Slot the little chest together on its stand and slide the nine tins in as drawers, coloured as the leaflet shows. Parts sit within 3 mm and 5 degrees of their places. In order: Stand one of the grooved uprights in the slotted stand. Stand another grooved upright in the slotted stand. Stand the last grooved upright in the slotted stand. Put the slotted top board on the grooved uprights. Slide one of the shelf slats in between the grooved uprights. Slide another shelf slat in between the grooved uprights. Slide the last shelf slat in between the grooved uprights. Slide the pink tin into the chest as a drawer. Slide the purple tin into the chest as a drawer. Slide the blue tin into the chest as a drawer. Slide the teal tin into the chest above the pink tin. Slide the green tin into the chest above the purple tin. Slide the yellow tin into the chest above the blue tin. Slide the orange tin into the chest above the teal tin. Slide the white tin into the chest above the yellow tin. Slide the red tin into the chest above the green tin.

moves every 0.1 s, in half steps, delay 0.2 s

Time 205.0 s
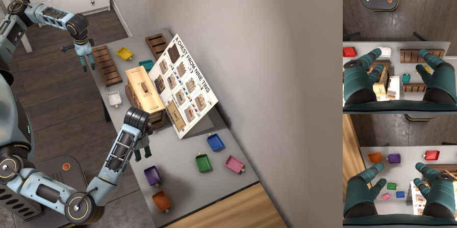C560 R491768364500600500459500591060t519462631i519538631m481538631r481462631e455738302 L426779474500600500459500591071t519543631i519457631m481457631r481544631e360744507

L498498498 B550497500
B553496500
B556496500
B557496500
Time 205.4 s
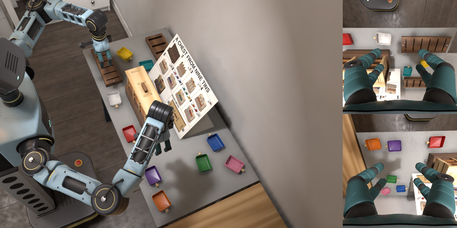C560 R511768372500600500459500591060t519462631i519538631m481538631r481462631e473738308 L447779482500600500459500591071t519543631i519457631m481457631r481544631e378744513

B558496500
B557496500
B554496500
B551496500
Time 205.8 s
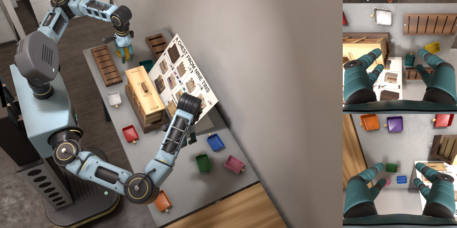C560 R535768381500600500459500591060t519462631i519538631m481538631r481462631e496738317 L470779490500600500459500591071t519543631i519457631m481457631r481544631e401744522

B547497501
B542497500
B536497500
B530498500
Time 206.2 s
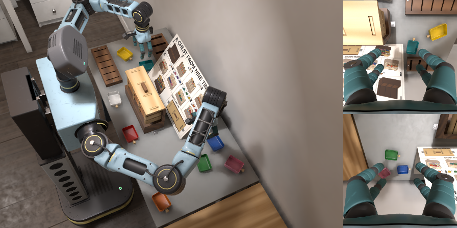C560 R553768387500600500459500591060t519462631i519538631m481538631r481462631e517738324 L488779497500600500459500591071t519543631i519457631m481457631r481544631e422744530

B523499500
B515499500
hold
hold
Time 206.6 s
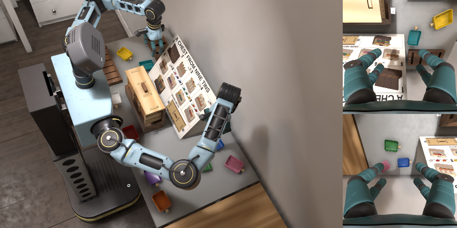C560 R566768392500600500459500591060t519462631i519538631m481538631r481462631e529738329 L502779502500600500459500591071t519543631i519457631m481457631r481544631e434744534

hold
hold
hold
R504506498500510500500t500497500i500504500m500504500r500496500 L507492513
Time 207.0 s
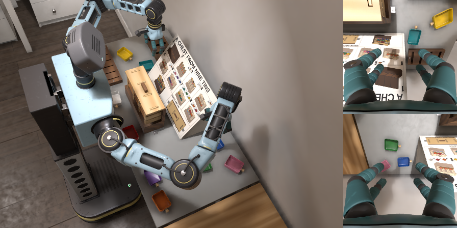C560 R566767392500600500459500591060t519462631i519538631m481538631r481462631e531738329 L501779502500600500459500591071t519543631i519457631m481457631r481544631e435744535

R505510494500522500500t500495500i500506500m500506500r500494500 L511480525
R509516491500540500500i500505500 L519464544
R513524487500556498500 L528454559
R520532486502570498500 L532454562500500500500
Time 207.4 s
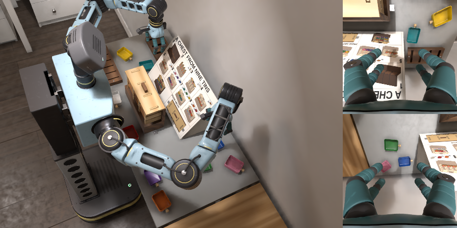C560 R567769392500600500466500594067t519458631i519542631m481542631r481458631e531738329 L503777505500600500459500591071t519543631i519457631m481457631r481544631e436743535

R522538484502576500500 L528458555e519478492
R522538482502580500500 L520470540e513478493
R522538482502580500500 L509478525e507476495
R520536482502582498500 L503488512
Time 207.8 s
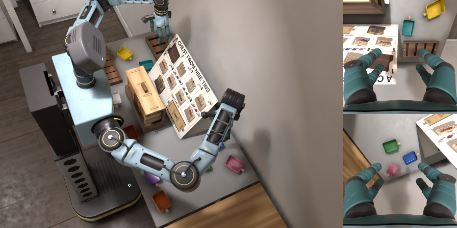C560 R571774390500600501506499600070t519457631i519543631m481543631r481457631e530740328 L508770515499600499459500591071t519543631i519457631m481457631r481544631e438741534

R522536482502580498500
R522538482502580500500
R522538484502580500500e498508496
R522538484502580500500e500508498
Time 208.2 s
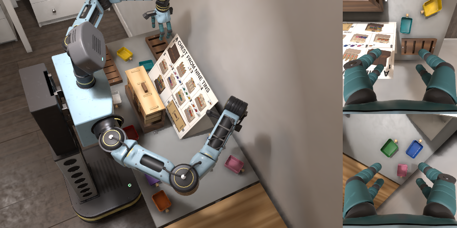C560 R575781387501600502551498586070t519457631i519543631m481543631r481457631e530743327 L509768517500600500459500591071t519543631i519457631m481457631r481544631e439738533

R522538482502580500500e500508498 L498500500
R522538482502580500500e498506498
R522536482502582500500e500506500
R522536482502582500500e500510500
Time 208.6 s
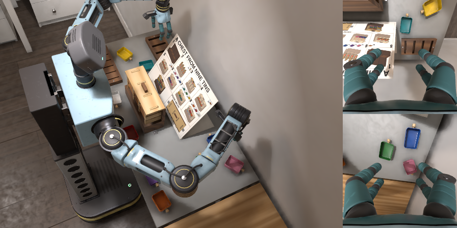C560 R579788385500600502585499552070t519457631i519543631m481543631r481457631e529744326 L509768517500600500459500591071t519543631i519457631m481457631r481544631e439738533

R524536484502580500500
R524536484502580500500
R526536487502580500500
R526534487502580500500
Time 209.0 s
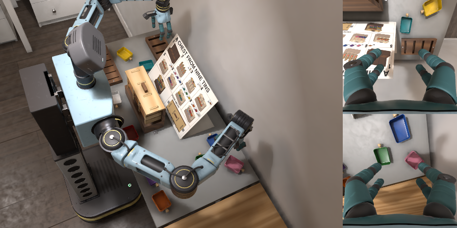C560 R583794382501600503599499513070t519457631i519543631m481543631r481457631e529746326 L509768518500600500459500591071t519543631i519457631m481457631r481544631e439739533

R527534489502580500500
R527534489502580500500
R527536489502580500500
R527534489504580500500
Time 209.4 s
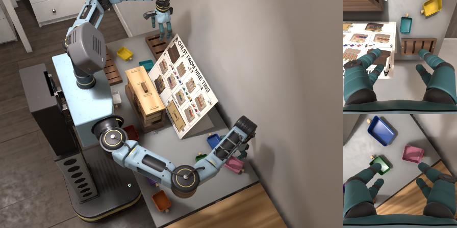C560 R588801380501600503592500460070t519457631i519543631m481543631r481457631e530748327 L509768517500600500459500591071t519543631i519457631m481457631r481544631e439739533

R528534487504582500500e509506513
R530534487504582500500
R527534489502580500500
R527536489502580500500
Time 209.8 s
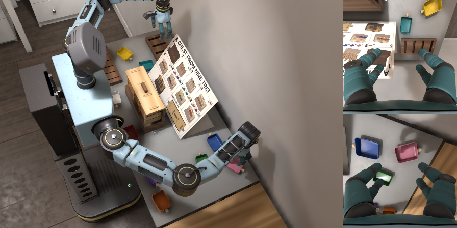C560 R593806378502600504567502426070t519457631i519543631m481543631r481456631e531750329 L509768517500600500459500591071t519543631i519457631m481457631r481544631e439738533

R527534489504580500500
R527534489504580502500
R527534489504580502500
R527534489504580502500
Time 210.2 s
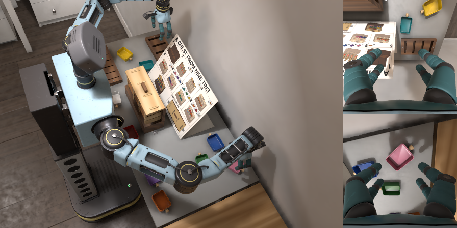C560 R599813376503600505519504402070t519457631i519543631m481543631r481456631e533752332 L509768518500600500459500591071t519543631i519457631m481457631r481544631e439738533

R527532489502576502500
R523530490502568500500e511508527
R519524490502558500500
R515518494502546500500
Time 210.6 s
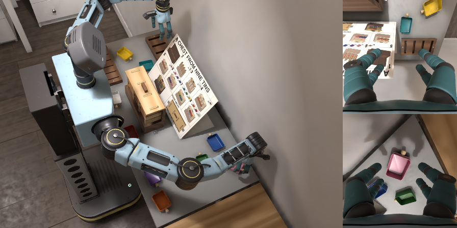C560 R604819374503600505473506404070t519457631i519543631m481544631r481456631e534755336 L509768517500600500459500591071t519543631i519457631m481457631r481544631e439738533

R511512495502534500500
R506508497500524500500
R502506496500516500500
hold
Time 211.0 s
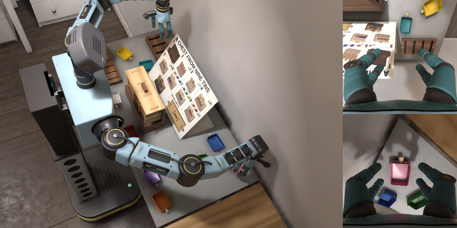C560 R607823374503600506448507415070t519457631i519543631m481544631r481456631e535756339 L509768517500600500459500591071t519543631i519457631m481457631r481544631e439738533

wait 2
R498498500
hold
R498502502
R496512502496500502500
R496526504494500503500
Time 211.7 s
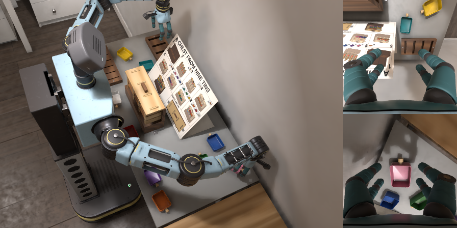C560 R608823373503600506444507417070t519457631i519543631m481544631r481456631e536756340 L509768517500600500459500591071t519543631i519457631m481457631r481544631e439738533

R495538506491500505500
R495544506491500505500
R496544504
R496536502t500512500i500488500m500487500r500513500
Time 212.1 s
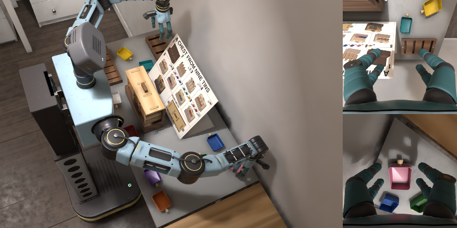C560 R607826374502600503444504417070t519457631i519543631m481544631r481456631e536758343 L509768517500600500459500591071t519543631i519457631m481457631r481544631e439738533

R498524500
R496512500t500501500i500498500m500498500r500502500
Rt500506499i500489499m500489499r500511499
Rt500514497i500478495m500476495r500524495
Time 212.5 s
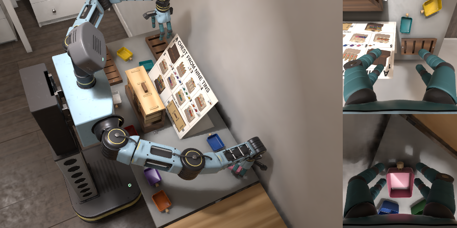C560 R607834374500600500444500417054t519466631i519536631m481536631r481464631e537761348 L509768518500600500459500591071t519543631i519457631m481457631r481544631e439738533

R498500498t500524493i500465488m500463488r500537488
Rt500517495i500474490m500465489r500535489
Rt500490503i500515504m500496500r500504500
R498498500i500526508m500496500r500505500
